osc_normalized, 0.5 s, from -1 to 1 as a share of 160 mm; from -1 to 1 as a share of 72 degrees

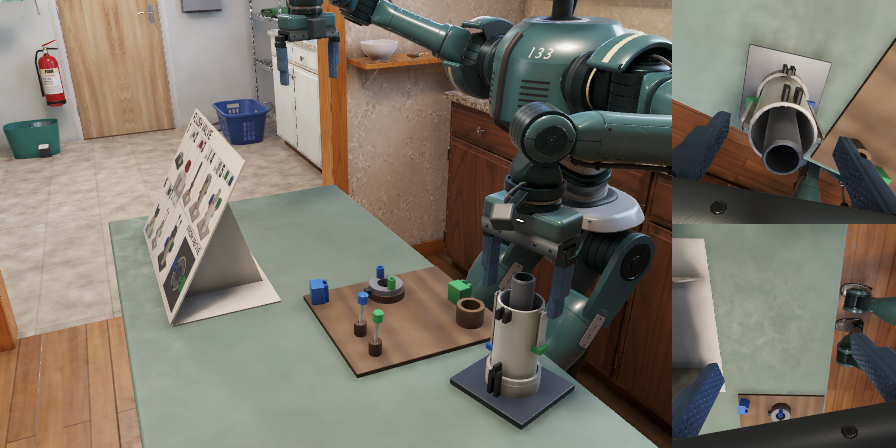R 473 -219 333, 0 1 -100, -97 -24 0, 110. L 428 431 153, 1 0 -100, 26 -96 1, 90. Base. Camera 887 956 546, -34 -85 -40, -93 38 -3

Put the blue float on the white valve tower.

[0.000, 0.000, 0.000, 0.000, 0.000, 0.000, -1.00, 0.119, -0.231, 0.283, -0.002, 0.002, -0.220, 0.15, 0.000, 0.000, 0.000]
